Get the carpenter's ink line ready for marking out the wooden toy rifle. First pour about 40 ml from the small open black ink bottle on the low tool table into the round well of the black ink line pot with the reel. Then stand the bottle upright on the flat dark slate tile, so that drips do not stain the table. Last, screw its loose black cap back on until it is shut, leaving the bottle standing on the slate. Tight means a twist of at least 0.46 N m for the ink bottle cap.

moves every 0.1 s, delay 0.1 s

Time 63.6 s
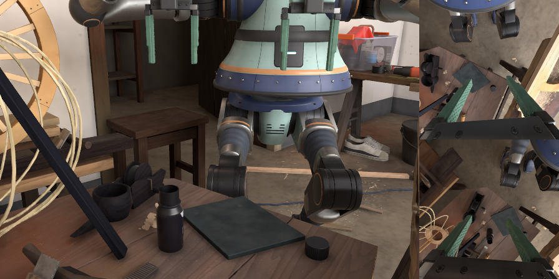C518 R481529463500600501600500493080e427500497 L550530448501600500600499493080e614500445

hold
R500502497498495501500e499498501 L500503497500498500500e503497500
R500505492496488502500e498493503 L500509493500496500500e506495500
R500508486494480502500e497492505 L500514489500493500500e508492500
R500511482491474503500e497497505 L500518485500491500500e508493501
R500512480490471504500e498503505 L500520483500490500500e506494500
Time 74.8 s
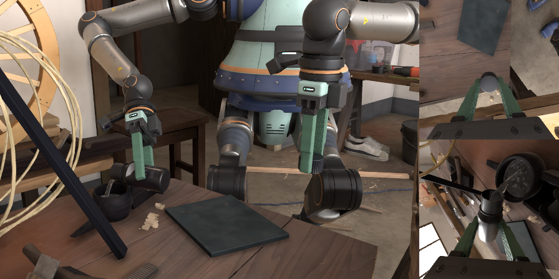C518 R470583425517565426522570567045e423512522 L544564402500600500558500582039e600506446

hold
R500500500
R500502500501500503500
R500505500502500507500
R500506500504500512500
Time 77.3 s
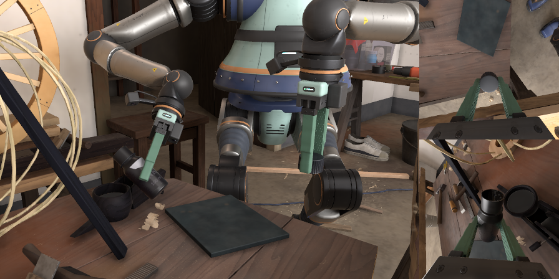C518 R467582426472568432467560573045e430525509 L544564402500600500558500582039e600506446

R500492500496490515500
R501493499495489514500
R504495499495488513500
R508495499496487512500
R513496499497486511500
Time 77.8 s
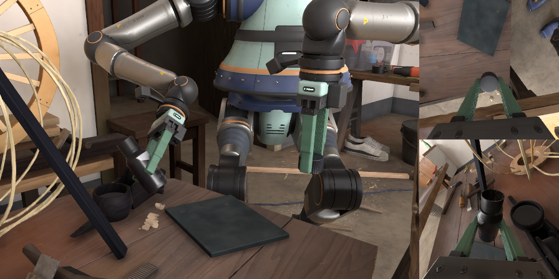C518 R470579425474553420435552556045e429525511 L544564402500600500558500582039e600506446

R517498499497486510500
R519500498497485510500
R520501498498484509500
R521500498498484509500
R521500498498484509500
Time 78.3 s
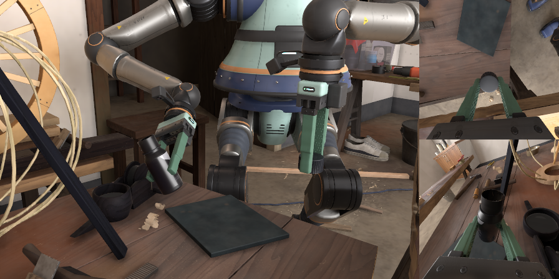C518 R479579424488547412416541534045e430525511 L544564402500600500558500582039e600506446

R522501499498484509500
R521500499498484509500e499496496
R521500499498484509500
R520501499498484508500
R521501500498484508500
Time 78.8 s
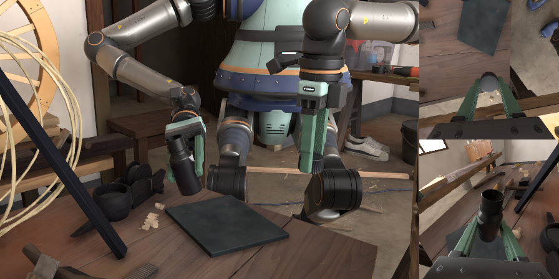C518 R491579424508543410404527504045e430524509 L544564402500600500558500582039e600506446

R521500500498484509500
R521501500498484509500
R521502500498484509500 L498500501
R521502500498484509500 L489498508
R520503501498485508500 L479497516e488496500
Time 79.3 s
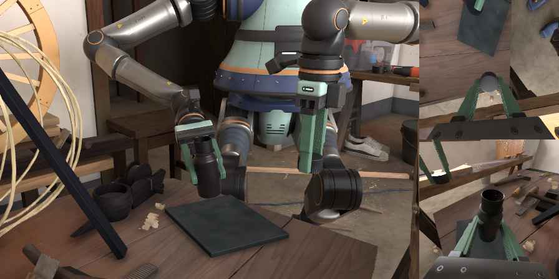C518 R503580424528542414404509473045e430524507 L542564403500600500558500582039e599506446

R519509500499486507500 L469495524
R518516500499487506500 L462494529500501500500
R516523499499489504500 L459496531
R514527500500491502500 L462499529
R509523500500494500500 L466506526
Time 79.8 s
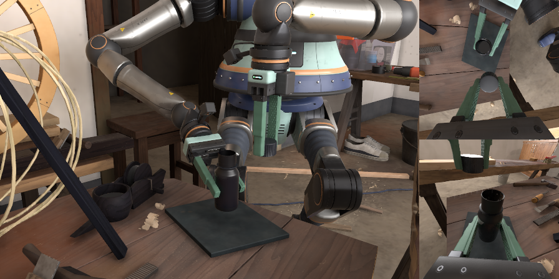C518 R512590423543544421412500452045e434528503 L522562418500600500559500581039e586505449

R503516501500498500500 L471512522
R500508500 L479514516
L488512509
L495507504
L499502501
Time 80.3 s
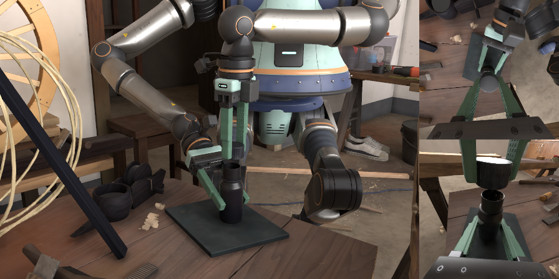C518 R513593424545543422413500450045e435530503 L513568426500600500558500581039e578508453

hold
hold
L500504497
L499508494
L499509496
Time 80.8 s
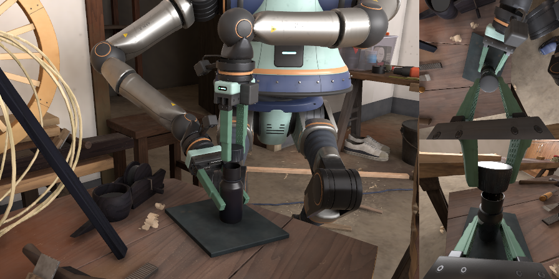C518 R513593423545543422413500450045e435530503 L512569424500600500558500581039e577509454

L499506499
L500505499
L500504500
L500504500
L500504500
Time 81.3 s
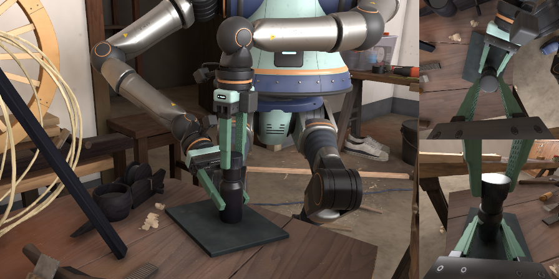C518 R513593423545543422413500450045e435530503 L512572424500600500558500581039e577510454

L500503500
hold
hold
L500504500
L500508500
